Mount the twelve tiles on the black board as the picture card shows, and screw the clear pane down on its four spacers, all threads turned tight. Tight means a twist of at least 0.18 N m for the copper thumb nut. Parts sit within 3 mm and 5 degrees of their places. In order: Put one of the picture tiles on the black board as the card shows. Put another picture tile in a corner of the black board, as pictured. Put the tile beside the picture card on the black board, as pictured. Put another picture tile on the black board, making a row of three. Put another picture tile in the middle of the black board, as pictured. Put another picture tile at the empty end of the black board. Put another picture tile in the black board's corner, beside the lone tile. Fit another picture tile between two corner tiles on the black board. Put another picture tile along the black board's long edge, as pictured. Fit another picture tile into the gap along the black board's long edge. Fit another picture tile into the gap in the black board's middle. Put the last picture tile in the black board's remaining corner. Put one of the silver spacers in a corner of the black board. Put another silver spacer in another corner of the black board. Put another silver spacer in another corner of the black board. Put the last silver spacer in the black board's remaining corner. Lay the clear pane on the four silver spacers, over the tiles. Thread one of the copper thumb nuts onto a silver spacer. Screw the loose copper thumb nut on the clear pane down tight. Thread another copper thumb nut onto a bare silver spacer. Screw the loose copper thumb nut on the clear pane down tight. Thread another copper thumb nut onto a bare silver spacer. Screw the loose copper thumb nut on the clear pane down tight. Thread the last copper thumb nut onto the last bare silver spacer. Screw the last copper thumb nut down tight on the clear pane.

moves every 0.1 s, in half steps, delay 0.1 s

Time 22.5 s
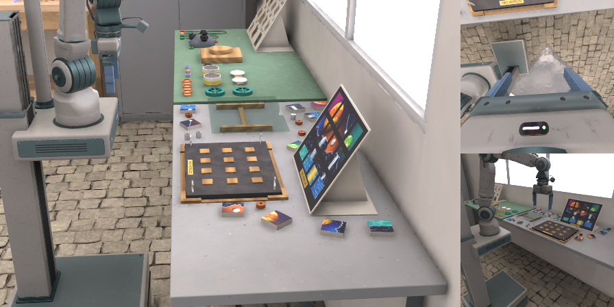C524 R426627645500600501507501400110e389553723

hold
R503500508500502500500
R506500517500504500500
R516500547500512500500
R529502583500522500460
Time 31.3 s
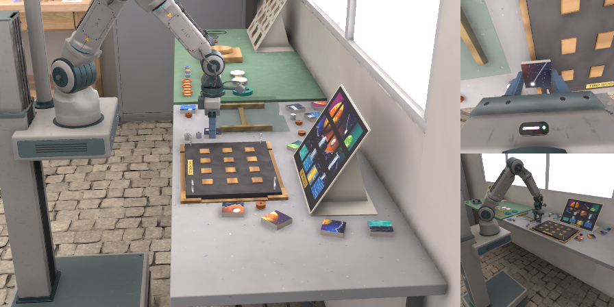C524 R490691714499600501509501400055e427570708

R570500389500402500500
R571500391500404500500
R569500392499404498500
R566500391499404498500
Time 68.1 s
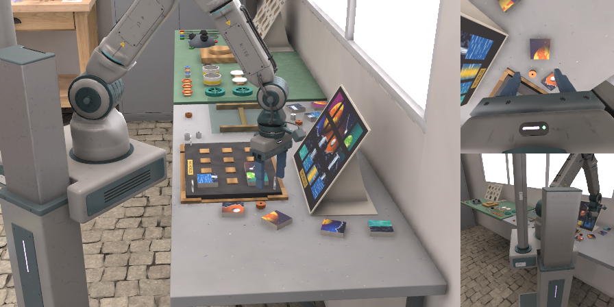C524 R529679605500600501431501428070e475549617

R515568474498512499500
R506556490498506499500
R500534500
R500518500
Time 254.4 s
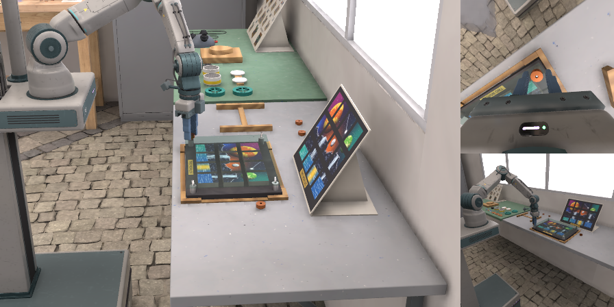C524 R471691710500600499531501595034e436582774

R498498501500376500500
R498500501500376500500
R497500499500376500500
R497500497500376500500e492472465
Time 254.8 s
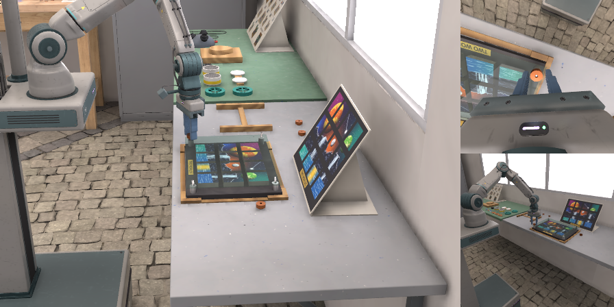C524 R471691711501600499445501584034e435575767

R497498499500376500500
R500498500500376500500
R499498498500376500500
R497500499500376500500
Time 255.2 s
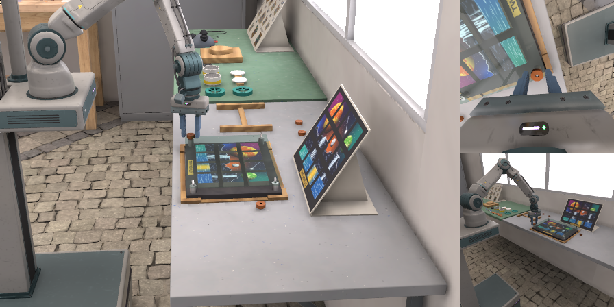C524 R471691711501600500400501510034e433569759

R497500499500376500500
R499498498500376500500e489482457
R499498498501376502500
R498500501501376502500
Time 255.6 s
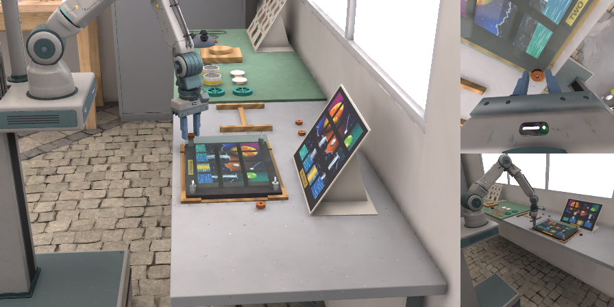C524 R471691710501600500430501429034e430564749

R497500499500376500500
R497498499502376499500
R497498499500376500500
R497498499500376500500
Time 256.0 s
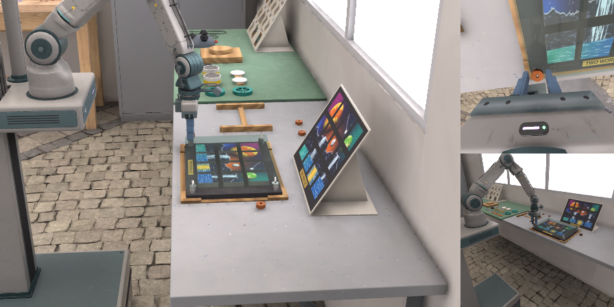C524 R471691710500600501512501401034e428561739

R496500501500376500500
R498498501500378500500e490494459
R500498500500378500500
R497500499502376499500
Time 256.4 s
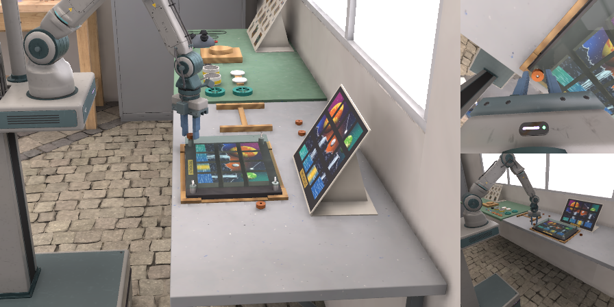C524 R471691710499600500585501447034e425559730

R497500497502376499500
R497498497500380500500e487500462
R500498500500398500500
R498500501500422500480
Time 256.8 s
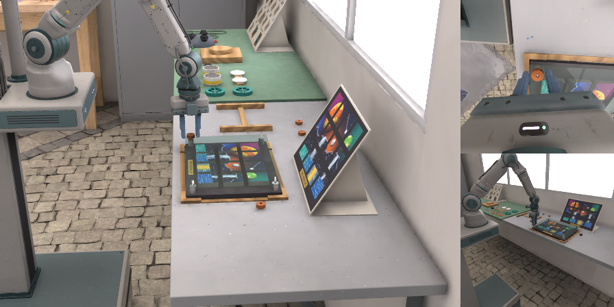C524 R471691710499600499595501531034e422559721

R497500499500456500500
R499500498
hold
hold
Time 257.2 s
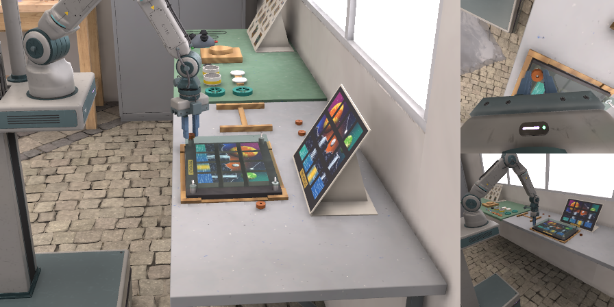C524 R471691710499600499583501556023e421559717

hold
R497500499500530500500
R497500499500562500500
R497500499500592500500
R497500499500610500500
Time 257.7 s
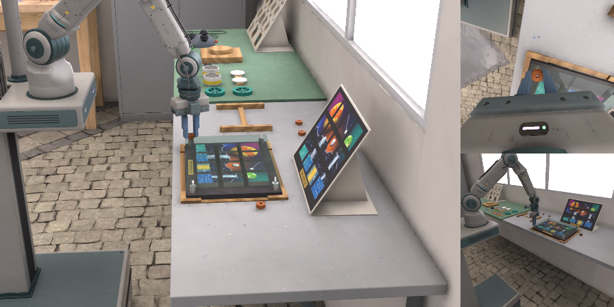C524 R471691710499600500593501537023e422559719

R497500499500618500500
R497500499500620500500e515502550
R497500497500622500500
R497500497500622500500
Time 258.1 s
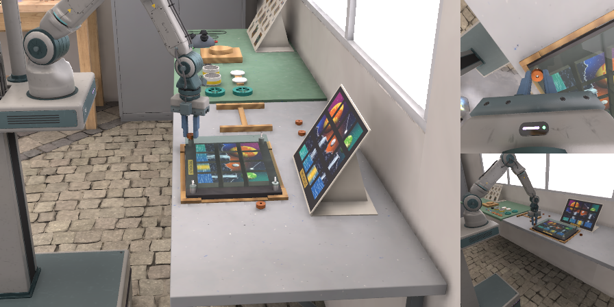C524 R471691710499600501590501457023e424559727

R497500497500620500500
R497500499500620500500
R497500499500620500500
R497502499500622500500
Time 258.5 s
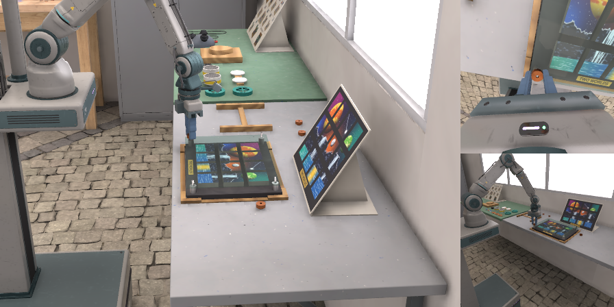C524 R471691710500600501525501403023e427560736

R496500499500622500500e515516554
R496500499500620500500
R496500499501620502500
R496500499501620502500
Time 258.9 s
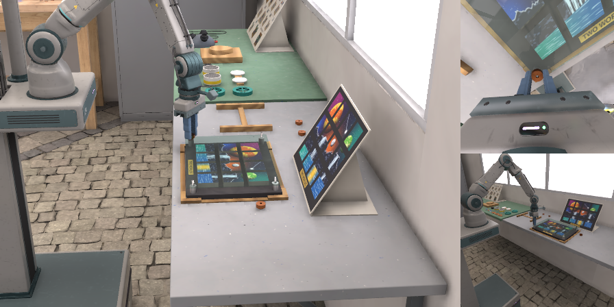C524 R471691710501600501442501419023e429563747

R496500499500620500500
R496500499500622500500
R496500501500622500500
R496500501501620502500e513532550
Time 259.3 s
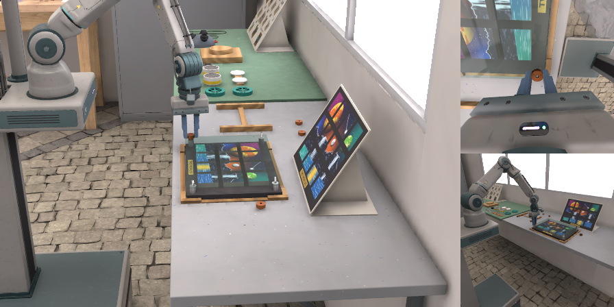C524 R471691710501600500400501492023e432567756

R498500501500620500500
R498500501500622500500
R497500499500622500500
R497500499500618500500e509534537
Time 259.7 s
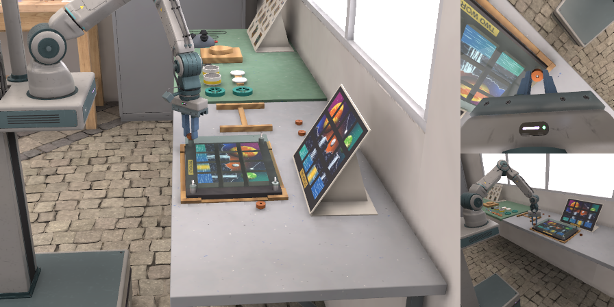C524 R471691710501600500430501571023e434573765

R497500499500602500500
R497500499500582500500
R497500499500564500500
R497500499500552500500
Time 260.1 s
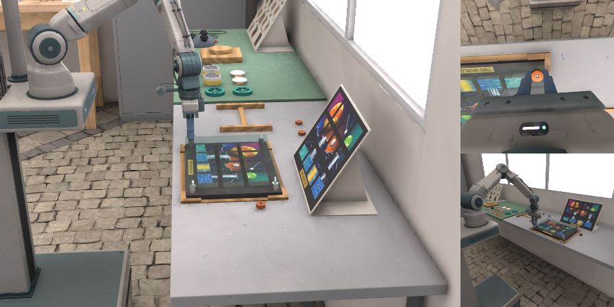C524 R471691710500600499496501600023e435579771

R497500499500532500500
hold
hold
R497500499500510500500
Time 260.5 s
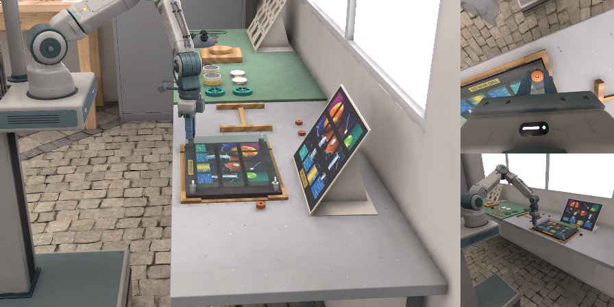C524 R471691710500600499520501598023e436580773

R497500499500518500500
R497500499500522500500e503512509
R497500499500522500500
R497500499500516500500
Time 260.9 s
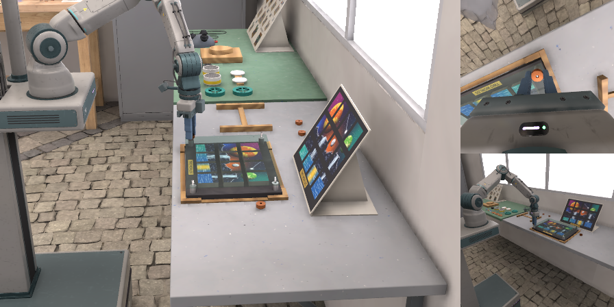C524 R471691710500600499528501596023e436581774

hold
hold
R497500499500502500515
hold
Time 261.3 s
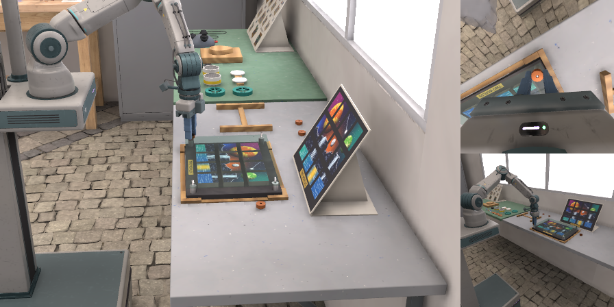C524 R471691710500600499534501594023e436582774

hold
R497500499500502500500
hold
hold
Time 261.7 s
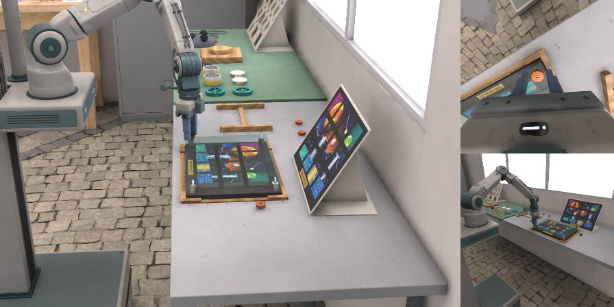C524 R471691710500600499535501594038e436582774

R499482498
R499460498
R497438499
R496428499
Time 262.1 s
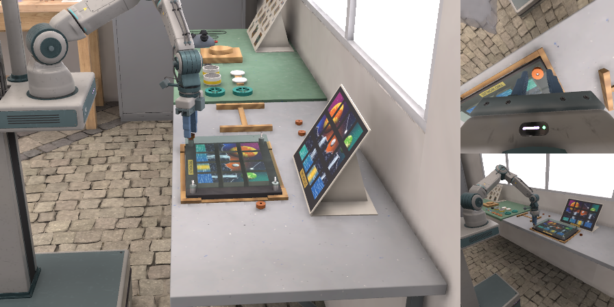C524 R471687710500600499535501594038e435580774

R497444499
R497468499
hold
hold
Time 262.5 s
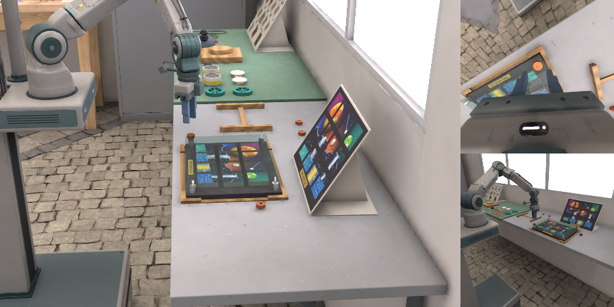C524 R471676710500600499535501594038e431574775

hold
hold
B501500500
B507500498
B519500494
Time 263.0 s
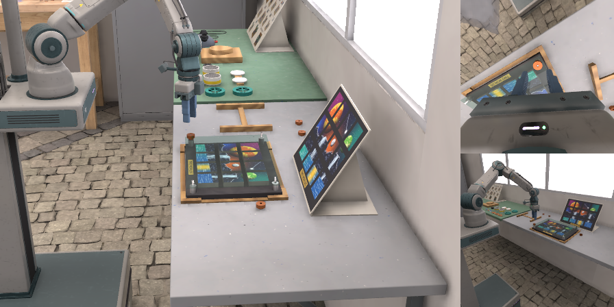C524 R471676710500600499535501594038e431574775

B534500489
B547499486
B556499483
R502500499 B562499482
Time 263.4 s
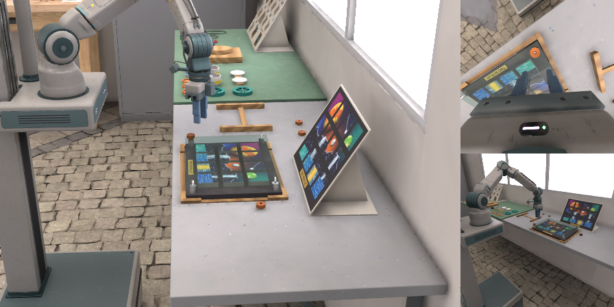C524 R482676707500600499538501593038e444574774

B565499482
B563499481
B558499482
B549499485
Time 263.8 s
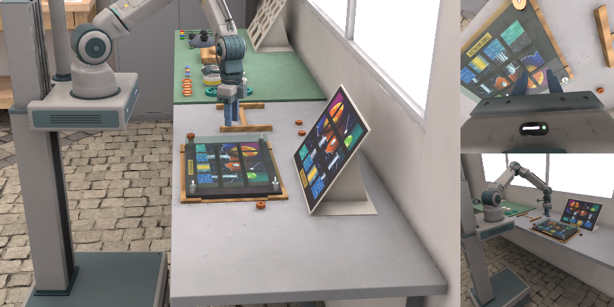C524 R507676701500600499543501591038e471574770

B538499489
B525500493
B511500498
hold
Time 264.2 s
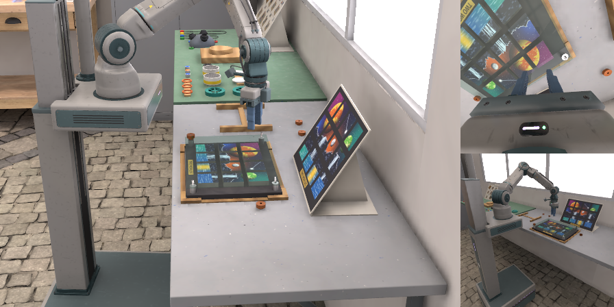C524 R522676696500600499546501589038e489574766

hold
hold
hold
hold
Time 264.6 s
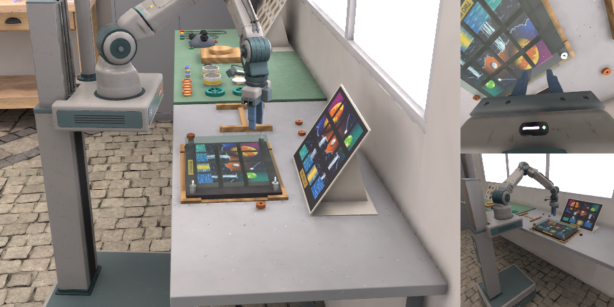C524 R522676696500600499546501589038e489574766

hold
R508500507500490500500 B500500500
R519498522500478500504
R543498548500450500500
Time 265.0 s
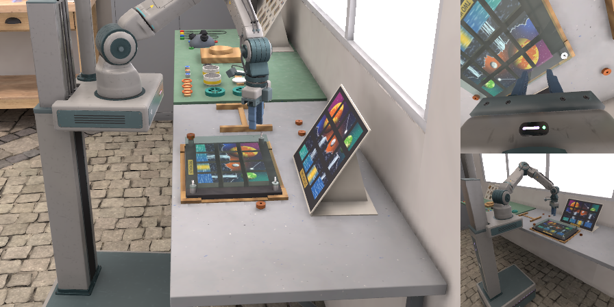C524 R522676696500600499544501590038e489574766

R565498573500422500500
R580500590500402500500
R585502597500396500500e493504526
R588502598500394500500e499510521
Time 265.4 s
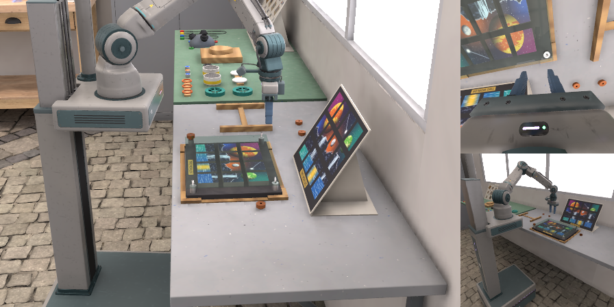C524 R534676710500600499495501600042e487572770

R589504597500394500500e506516513
R588510593502394499500e513522505
R581522585502398499500
R565546569502410499500
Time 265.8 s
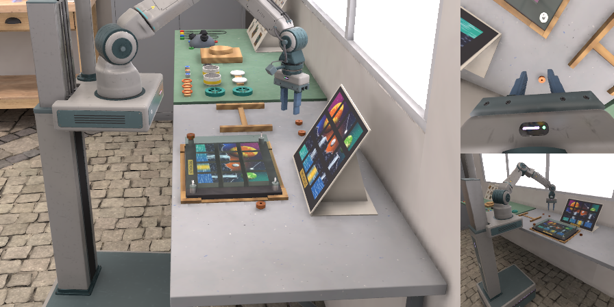C524 R553677730500600499427501568042e488576773

R544566550500428500500
R522566527500454500500
R507554510501478497500
R498534501
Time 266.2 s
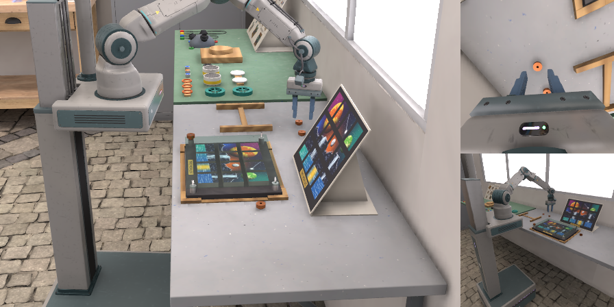C524 R563688741500600500402500522042e494584772

R497518499
R500506500
hold
hold
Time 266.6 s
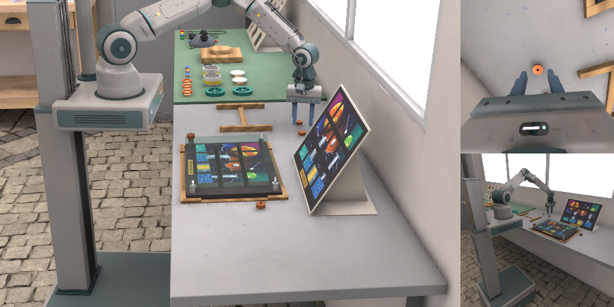C524 R563693742501600500402501519042e495586772

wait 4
R502500499
hold
R500500500
hold
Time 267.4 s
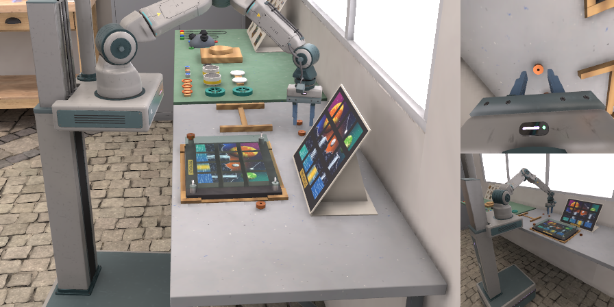C524 R563693742501600500402501519042e495587772

hold
R499510503
R499520503
R497528504
R499530503
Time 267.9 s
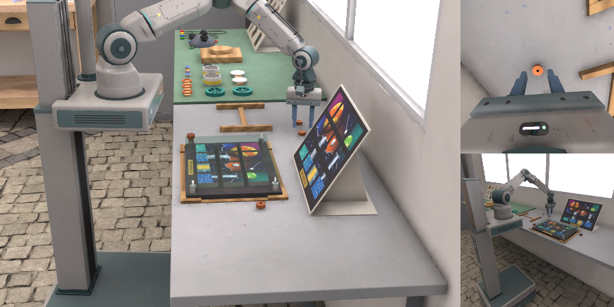C524 R563696742501600500402501519042e495588772

R499528503
R498524501
R498516501
R498508501
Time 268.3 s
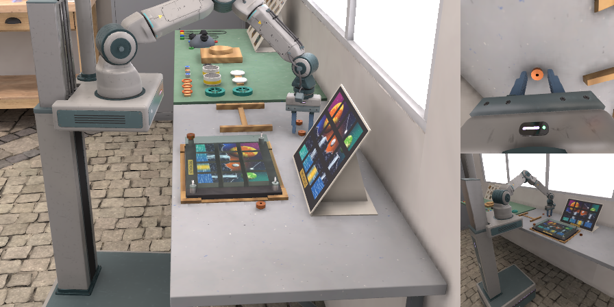C524 R562701742501600500402501519042e497591772

hold
hold
R500500500500500500476
hold
hold
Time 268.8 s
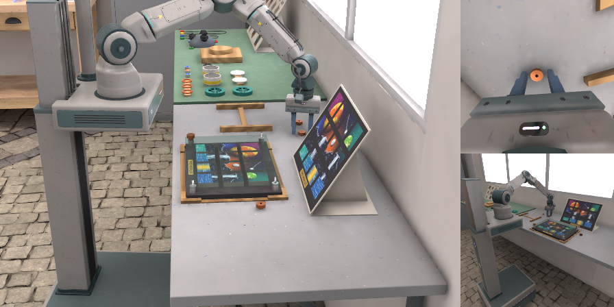C524 R562702743501600500402501519037e497591772

hold
hold
R500500500500500500492
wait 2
R500480500
R500458500
R494434496500494500500e481462507
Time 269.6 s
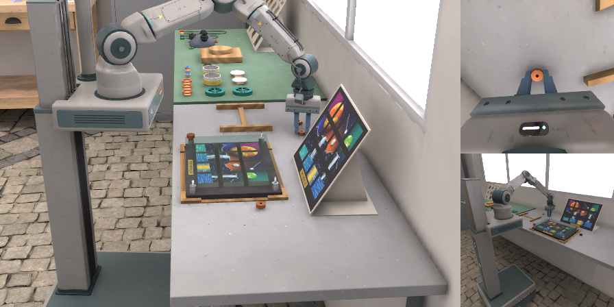C524 R562701743501600500402501519023e496591772

R486420489500486500500
R459418471500462500500
R431430449499436503500
R407458427499416503500
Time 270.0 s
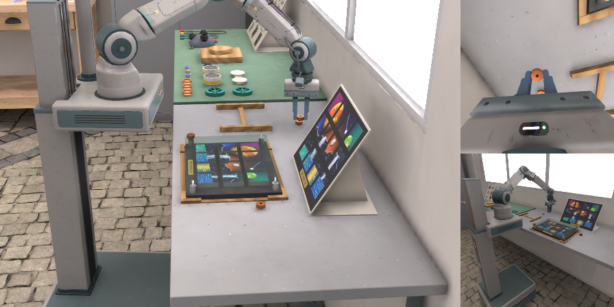C524 R559686740502600500400502507023e491579771

R399482416501404502500
R400496409501400502500
R406498403500398500500
R409498404500398500500
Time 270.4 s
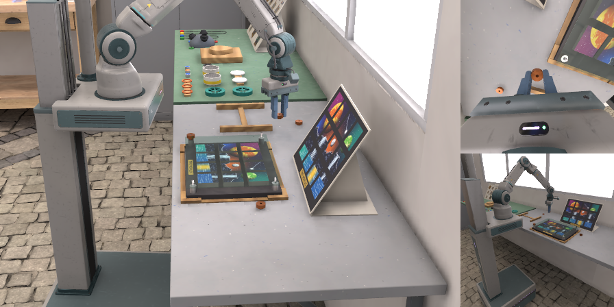C524 R539680724501600501417501445023e483562757

R410498402500398500500
R412496401498400501500
R414496402498400501500e460472413
R418498400500398500500e459480411
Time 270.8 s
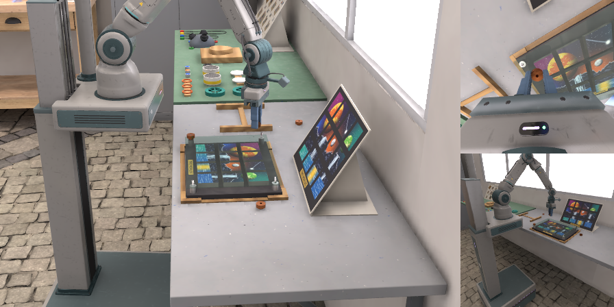C524 R520680703501600501475501403023e475553736

R422498395501398502500e457486407
R424498390498400501500
R424498390498400501500
R429498390500398500500
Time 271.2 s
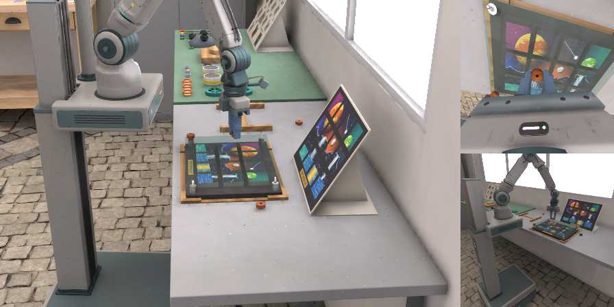C524 R504679681499600501545501411023e466549717

R435498385500398500500
R436502382500400500500
R438502381500400500500
R442502381500400500500
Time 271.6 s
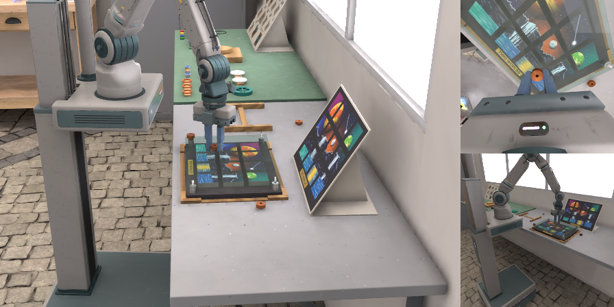C524 R490679658499600500593501464023e454551698

R449502387499402498500
R460512408499414498500e441534429
R471520436500432500500e443536434
R486528467498456501500e457532448
